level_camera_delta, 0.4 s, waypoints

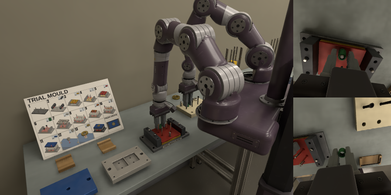R 201 514 948, 0 100 0, 83 0 56, 19. L 43 589 856, 0 100 -1, 83 1 55, 29. Base. Camera 644, -2 44 90, 100 5 0

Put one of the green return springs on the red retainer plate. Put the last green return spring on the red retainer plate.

R497500494501500501497 L492447492 B500500500
